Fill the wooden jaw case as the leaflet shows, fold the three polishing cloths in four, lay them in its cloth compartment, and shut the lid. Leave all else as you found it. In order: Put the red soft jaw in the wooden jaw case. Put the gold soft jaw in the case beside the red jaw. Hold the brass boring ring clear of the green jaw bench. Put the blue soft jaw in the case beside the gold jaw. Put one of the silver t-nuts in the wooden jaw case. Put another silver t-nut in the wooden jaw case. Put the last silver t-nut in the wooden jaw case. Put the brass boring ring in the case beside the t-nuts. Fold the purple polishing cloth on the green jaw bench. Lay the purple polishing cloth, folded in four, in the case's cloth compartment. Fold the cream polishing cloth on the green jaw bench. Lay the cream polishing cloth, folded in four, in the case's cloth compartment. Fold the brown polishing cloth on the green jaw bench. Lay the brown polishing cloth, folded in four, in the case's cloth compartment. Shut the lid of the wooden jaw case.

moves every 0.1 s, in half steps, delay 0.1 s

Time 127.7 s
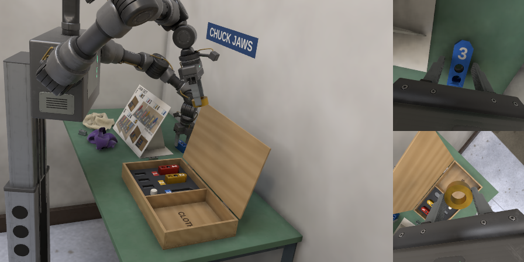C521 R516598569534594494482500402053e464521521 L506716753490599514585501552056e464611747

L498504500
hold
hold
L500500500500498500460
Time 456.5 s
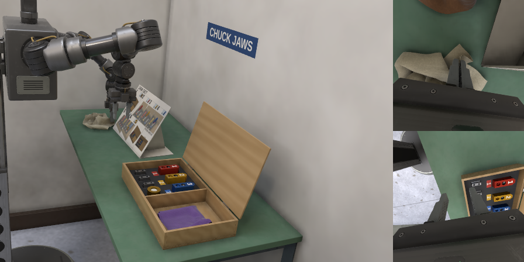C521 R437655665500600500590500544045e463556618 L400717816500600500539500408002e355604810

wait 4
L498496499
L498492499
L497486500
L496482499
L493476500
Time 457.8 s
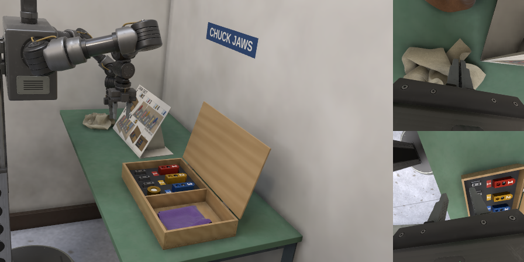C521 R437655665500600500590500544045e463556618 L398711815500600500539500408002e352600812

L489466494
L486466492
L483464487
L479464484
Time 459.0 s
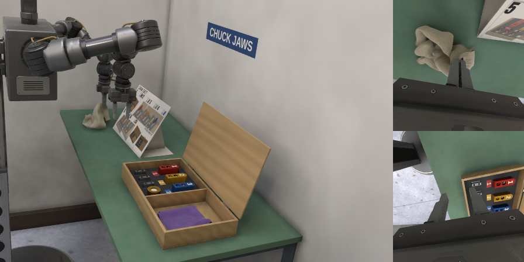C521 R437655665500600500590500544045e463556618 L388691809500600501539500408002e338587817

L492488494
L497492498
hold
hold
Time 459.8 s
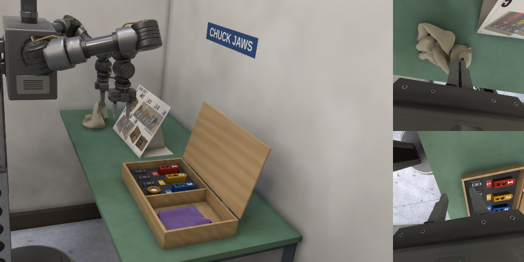C521 R437655665500600500590500544045e463556618 L387687807500600500539500408002e336585818

hold
hold
hold
R499500502502500501490 L500498493498502499500
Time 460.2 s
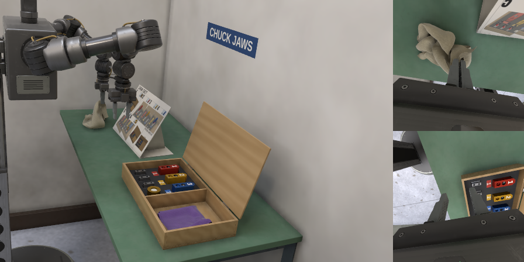C521 R437655665500600500590500544045e463556618 L387687807500600500539500408002e336585818

R498502503504500501500 L501492486498504499500
R495504506508502503500 L502486471498508499500
R493506510510502503500 L502480461498510499500
R490508513514502505500 L504474448497514498500
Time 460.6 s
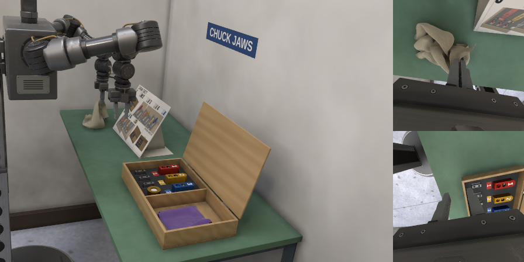C521 R437655666499600503590500543035e464557617 L387686804500600499536499407002e336585818

R488510516516502505500 L505470441497514498500
R485512519520504507500 L506468436495516496500
R486512522521504509500 L504468435495516496500
R486512522521504509500 L503468437494516498500
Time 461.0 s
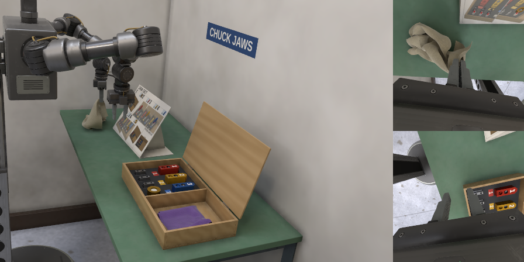C521 R434657669496599514591498542035e465561613 L388680793502600497527497404002e337583817

R486512522521504509500 L503468437496516499500e522476494
R486512522521504509500 L503468437496516499500e526476492
R485512523523504510500 L504468435497518498500
R486510522522504507500 L506470436495518496500
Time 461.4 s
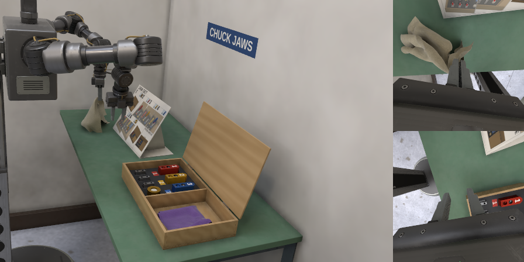C521 R432659673491596527592498539035e467568607 L388674782503600495517494402002e340579817

R486510522522504507500 L509474439495516496500
R486510522522504507500 L515478441495516496500
R485510523521504509500 L518482443495514496500
R486512522521504509500 L522484444495516496500
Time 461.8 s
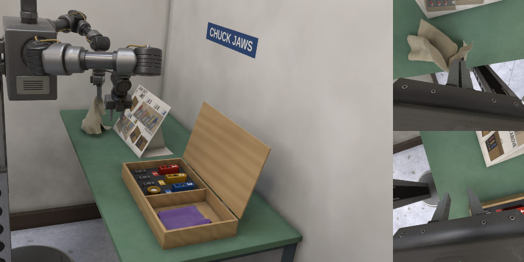C521 R429662678487590542593497536035e468578599 L391669769505599491505491401002e347577814

R486510522521504509500 L524486445495514496500
R487510520524504508500 L525486444496516495500
R486508522524504508500 L525488444495514494500
R486510522522504507500 L524488445495516494500e540490480
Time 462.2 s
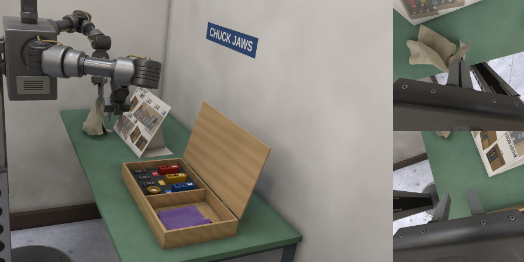C521 R427663682484583553594497534035e468585594 L395667760507599489496489401002e353576812

R486510522521504509500 L524488448494514495500
R486510522521504509500e490550470 L526488447495516496500
R487508520521504509500e489550469 L524488448495514496500
R487508520522504507500e486552472 L524488445496514495500
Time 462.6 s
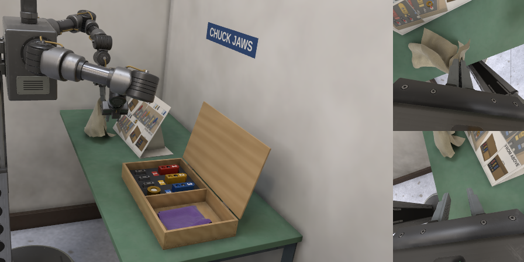C521 R424665686481573565595498531035e466597587 L400665749509598484485486402002e363574807

R486508522524504508500 L524488445496514495500
R486508522524504508500 L525486444496516495500
R487508520521504509500 L524486445495516496500
R485508519520502507500 L524488445494514495500
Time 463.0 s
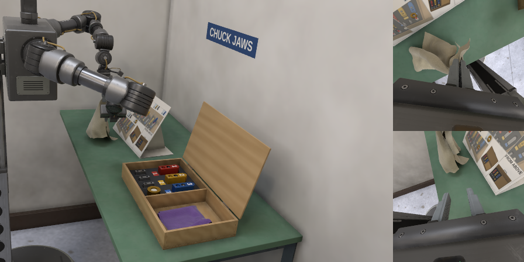C521 R422667690479564574596498528035e463605584 L404663740510598482477484404002e369574804

R485508519520502507500 L523488447495514494500
R488506516518502506500 L521490453496512495500
R492506511514504505500 L519490459498512496500
R494502508510502503500 L514492468497508498500
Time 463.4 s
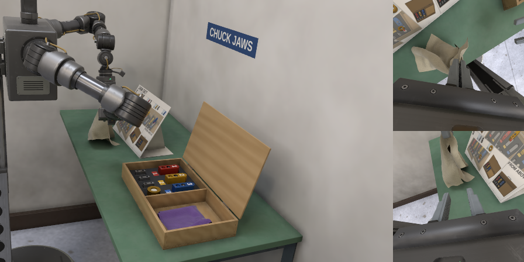C521 R419668693478554581596499527035e460614580 L408661731511597478468483407002e375573799

R496502505508502503500 L510494477497506498500
R499500504
hold
hold
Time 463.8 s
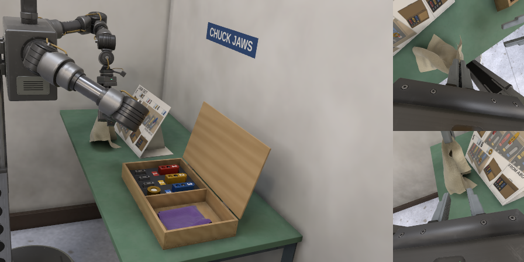C521 R419669694478550584597500526035e458618579 L410660727512596476465482408002e378573797

L500500500
hold
hold
hold
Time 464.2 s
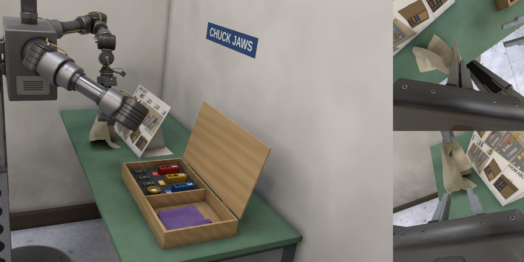C521 R419669694478550584597500526035e458618579 L410660727512596476465482408002e378573797

hold
hold
hold
hold
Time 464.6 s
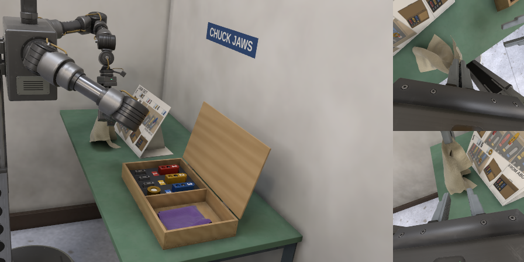C521 R419669694478550584597500526035e458618579 L410660727512596476465482408002e378573797

hold
hold
hold
hold
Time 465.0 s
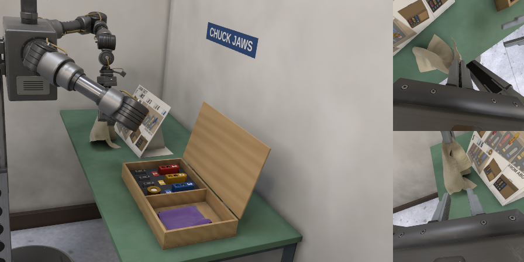C521 R419669694478550584597500526035e458618579 L410660727512596476465482408002e378573797

hold
hold
hold
hold
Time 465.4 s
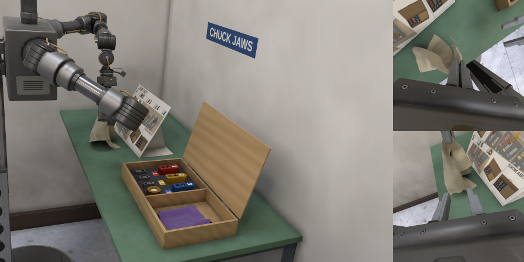C521 R419669694478550584597500526035e458618579 L410660727512596476465482408002e378573797

hold
hold
hold
hold
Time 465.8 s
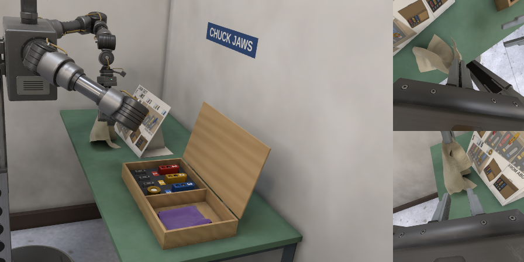C521 R419669694478550584597500526035e458618579 L410660727512596476465482408002e378573797

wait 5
L500500500500502500500
hold
hold
hold
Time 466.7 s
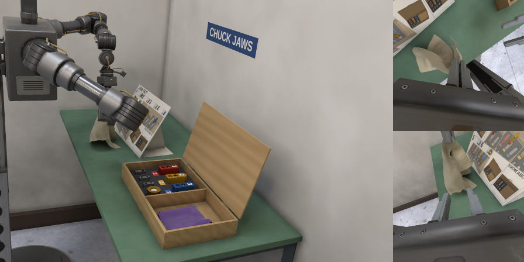C521 R419669694478550584597500526035e458618579 L410660727511596476464482409002e378574797

L498500499500502500500
hold
hold
L500498500500502500500
hold
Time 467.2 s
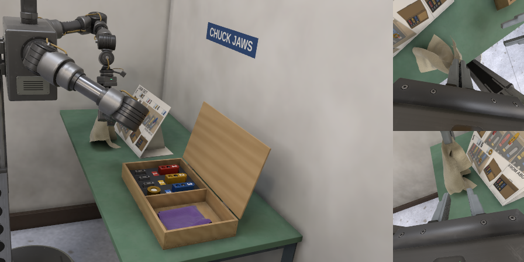C521 R419669694478550584597500526035e458618579 L410660727511596476463482409002e378574797

L500498500500502500500
L500500500500502500500
hold
L500500500500502500500
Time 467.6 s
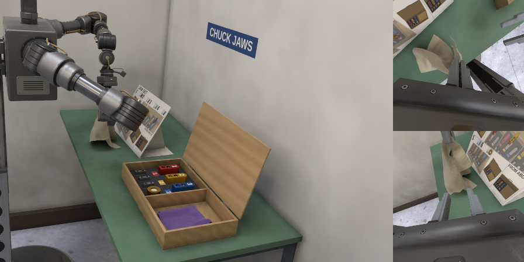C521 R419669694478550584597500526035e458618579 L410660727511596476462482409002e378573797

hold
L500500500501502498500
L500500500501502498500
L498500499500504500500e500494500
Le499494502
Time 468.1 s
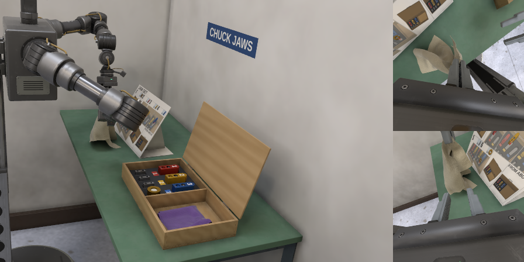C521 R419669694478550584597500526035e458618579 L410660727511596476461482410002e379573797

hold
hold
L500498500500502500500
hold
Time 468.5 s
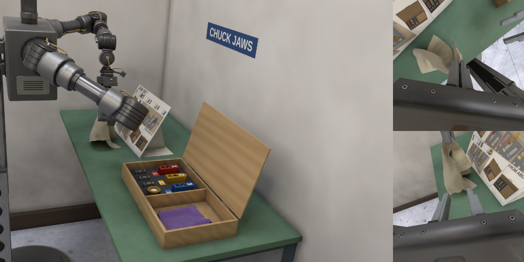C521 R419669694478550584597500526035e458618579 L410660727510596476460482410002e379573796

hold
L500500500500502497500
hold
L499500502500502500500
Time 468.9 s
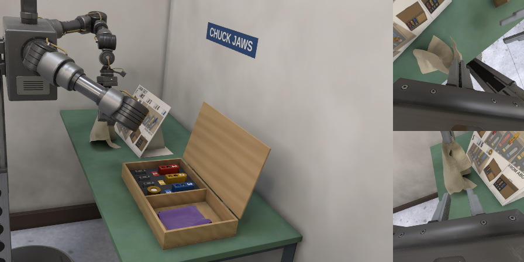C521 R419669694478550584597500526035e458618579 L410660727511596475458482411002e378573796

L500500500500502500500
L500500500
R498500499500498500500 L498500499500502500500
L498500499500502500500
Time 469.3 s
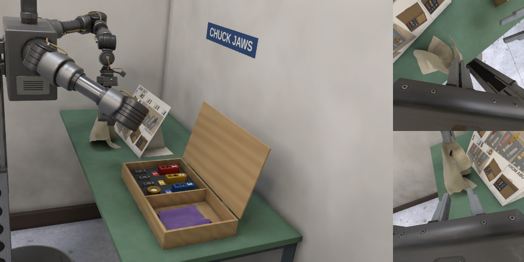C521 R419669694478550584597500526035e458618579 L410660727511596475457482411002e378573797

R499500502 L500500500500504500500
hold
hold
R500500500
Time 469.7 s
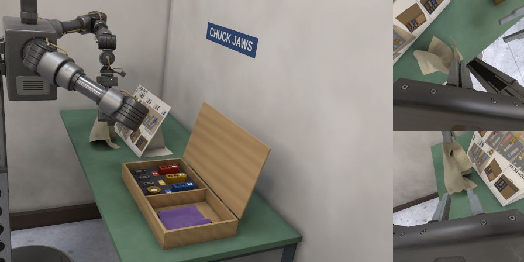C521 R418669694477550583596500527035e458618580 L410660727510596475456482412002e378573797

L498500499500502500500
hold
hold
L500498500500502500500
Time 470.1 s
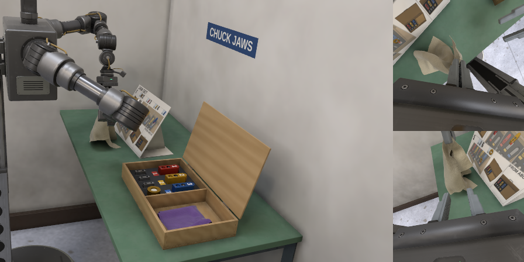C521 R419669694477550584596500527035e458618580 L410660727510596475455482412002e378573797

hold
L500498500500502500500
R500500500 L500500500500502500500
hold
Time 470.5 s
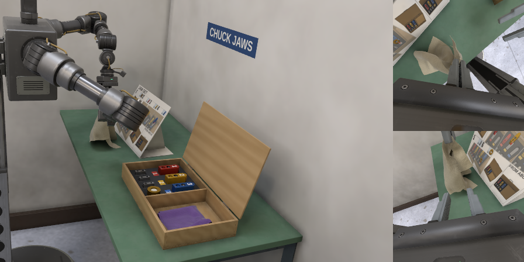C521 R419669694477550584596500527035e458618579 L410660727510596475454482413002e378573797

L500500500500502500500
L500500500498502499500
hold
L499500502500502500500
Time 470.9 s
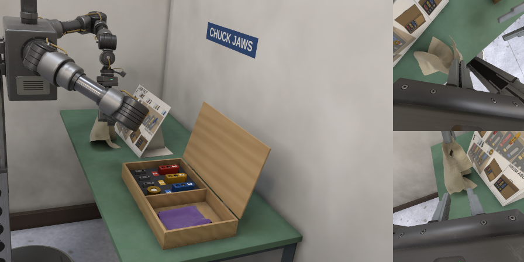C521 R419669694477550584596500527035e458618579 L410660727510596474453482414002e378573797

hold
L498500499500504500500
R500500500
hold
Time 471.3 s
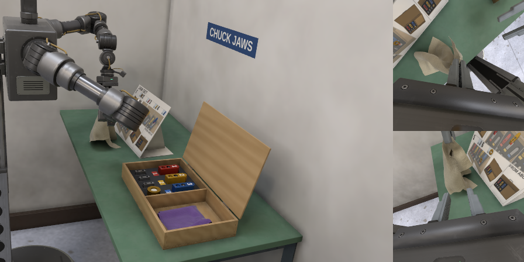C521 R419669694477550584596500527035e458618580 L410660727509596474452482414002e378573797

hold
R499500502502498501500 L500500500500502500500
hold
hold
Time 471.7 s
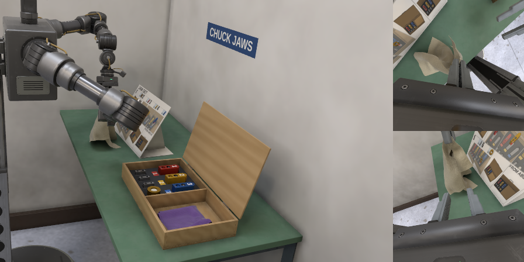C521 R419669694476549584596500527035e458618580 L410660727509596474451482415002e378573797

L500500500500502500500
hold
L499498502500502500500
L499498502501502498500
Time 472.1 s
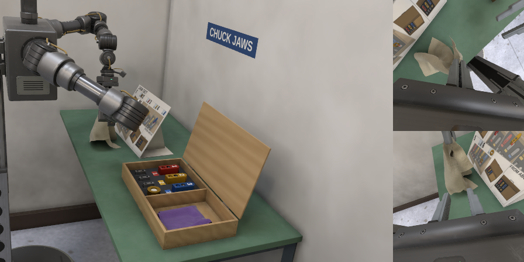C521 R418669694476549584596501527035e458618580 L410660727509596474450482415002e378573797

hold
R502498501 L500500500500502500500
L501500498500502500500
hold
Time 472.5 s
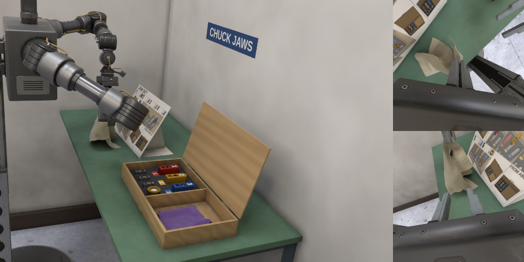C521 R419669695476549584596501527035e458618580 L410660727509596474449482416002e378573797

L498500499500502500500
hold
L498500499498504499500
L500500500
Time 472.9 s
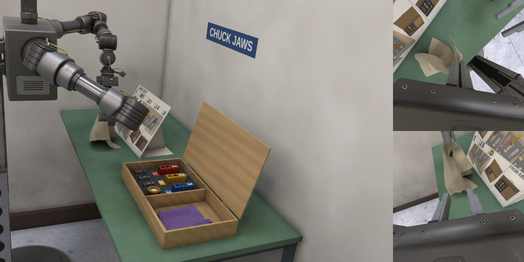C521 R419669695476549584596501527035e458618580 L410660727509596474448482417002e378573797

hold
hold
hold
R499500502501498498500
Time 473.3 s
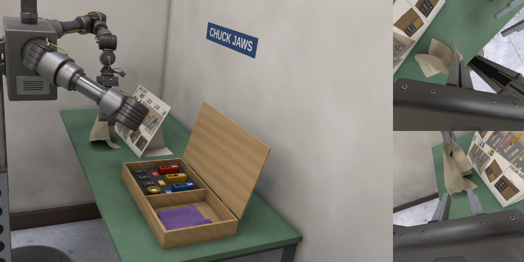C521 R419669695476549584596501527035e458618580 L410660727509596473447482417002e378574797

L502500501500502500500
R499500504
R500500503
L499500502500502500500
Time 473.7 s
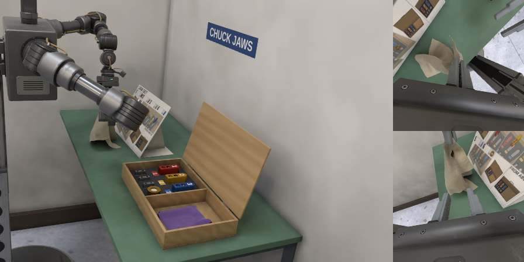C521 R419669695475549584596500528035e459618580 L410660727509596473446482418002e377574797

hold
L498498499500502500500
R500500500500498500500 L498498499500502500500
hold
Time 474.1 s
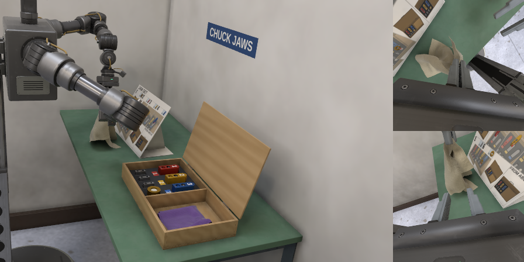C521 R419669695475549584596500528035e459618580 L410660727508596473445482418002e377574798

L500500500500502500500
L500500500500502500500
hold
L500500500500502500500
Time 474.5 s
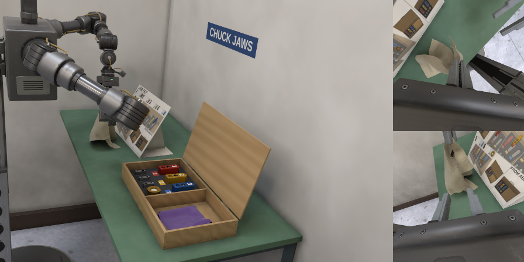C521 R419669695475549583596500529035e459618580 L410660727508596473444482419002e377574798

R499500502 L500500500500502500500
hold
L498500499500502500500
hold
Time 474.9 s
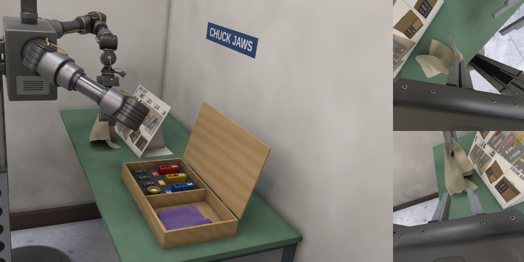C521 R419669696475549583596500529035e459618581 L410660727508596473444482419002e377574797

L498500499500504500500
L500500500
R500498500502498501500
L500500500500502500500
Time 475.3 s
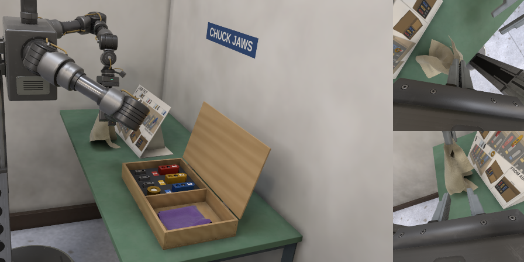C521 R419669696475549583596500529035e459618581 L410660727507596473442482421002e378574797

hold
R499500502
L500498500500502500500
hold
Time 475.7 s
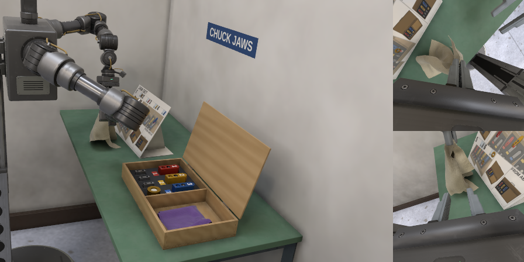C521 R419669696474548584595500530035e459618581 L410660727507596473441482421002e378574797

hold
R500500500 L500500500498502499500
hold
L500500500500502500500
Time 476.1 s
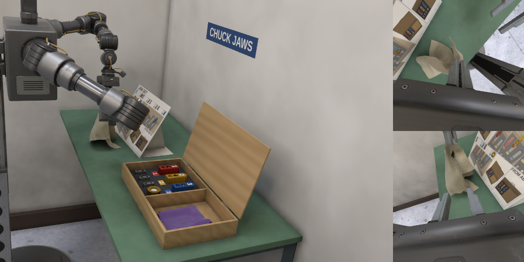C521 R419669696474548584595500530035e459618581 L410660727507596472440482422002e377574797

L500500500500502500500
hold
R500500500500498500500 L498500499500502500500
R499500502
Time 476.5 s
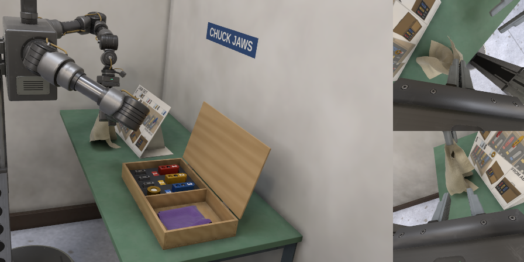C521 R419669696474548584595500530035e459618581 L410660727507596472440481423002e377574798

L499500502500502500500
L499500502500502500500
hold
L498500499500502500500
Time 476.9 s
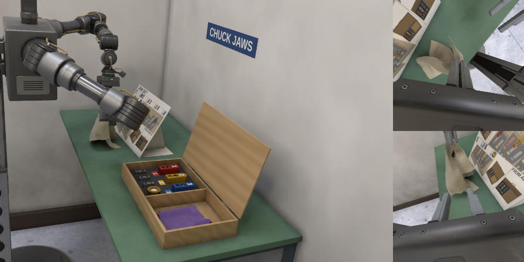C521 R419669696473548583595500531035e459618581 L410660727506596472439482423002e377574798

hold
L500500500501502498500
R500500503 L500500500501502498500
L500500500500504500500
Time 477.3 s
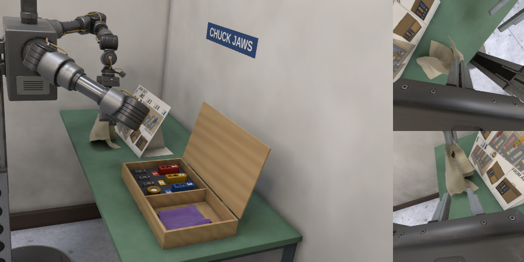C521 R419669696473548583595500531035e459618581 L410660727507596472438482424002e377574798

hold
hold
R500498500502498501500 L500498500498502499500
hold
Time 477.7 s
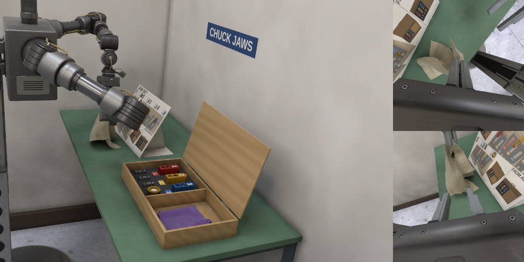C521 R419669696473548583595500531035e459618581 L410660727506596472437482425002e377574798

hold
L498500499500502500500
hold
hold
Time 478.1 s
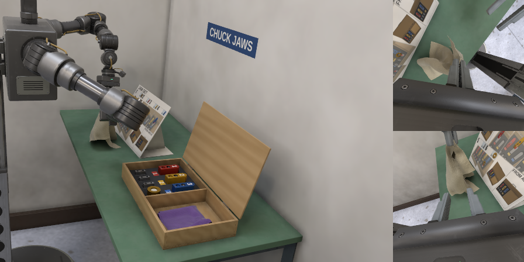C521 R419668696472547583595500532035e459618581 L410660727506596471436482426002e377574798

L500500500500502500500
R499500502
L500500500500502500500
L500500500500502500500
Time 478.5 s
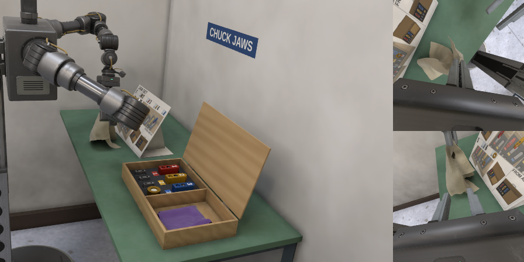C521 R419668697472548583595500532035e459618581 L410660727506596471435482426002e377574798

hold
R500500500500498500500 L500500500501502498500
L500500500501502498500
hold
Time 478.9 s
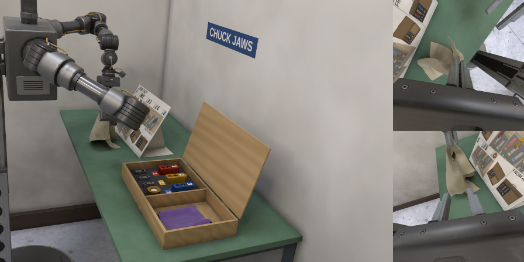C521 R419668697471548583595500532035e459618582 L410660727506596471434482427002e377574798

R499500502 L499500502500502500500
hold
L500498500500502500500
L498498499500502500500
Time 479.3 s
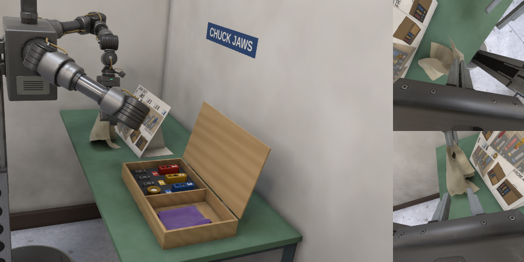C521 R419669697471548583595500532035e459618582 L410660727506596471433482428002e377574798

hold
L498500499500502500500
L500500500500502500500
L500500500500504500500
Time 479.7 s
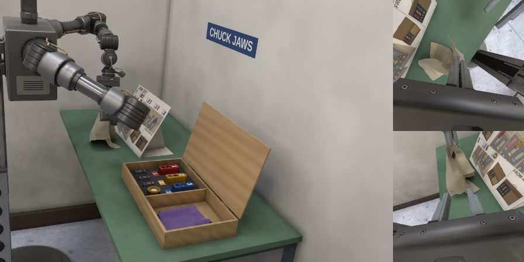C521 R419669697471548583595500532035e459618582 L410660727505596471432482429002e377574798

hold
R499500502500498500500 L500500500
hold
hold
